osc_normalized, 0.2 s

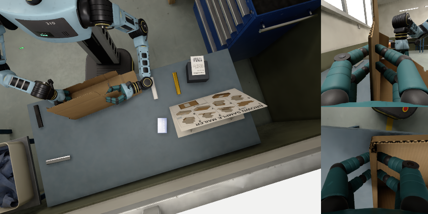R 379 -72 57, 1 0 -100, -33 94 0, 3, tips 18 -10 127, 19 9 127, -19 10 127, -19 -10 127. L 397 207 174, 40 -87 28, -89 -44 -11, 0, tips 19 6 131, 19 -7 130, -19 -6 131, -19 7 131. Base. Camera 570 475 1110, -13 0 -99, 2 100 0

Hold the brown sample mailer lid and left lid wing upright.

[0.004, -0.006, -0.003, 0.000, 0.005, 0.007, 1.00, 0.000, -0.005, 0.008, 0.000, 0.018, 0.012, 0.000, 0.017, 0.017, 0.000, -0.018, 0.021, -0.005, -0.004, -0.003, 0.000, -0.003, 0.016, 1.00, 0.000, 0.000, 0.000, 0.000, 0.000, 0.000, 0.000, 0.000, 0.000, 0.000, 0.000, 0.000, 0.000, 0.000, 0.000]
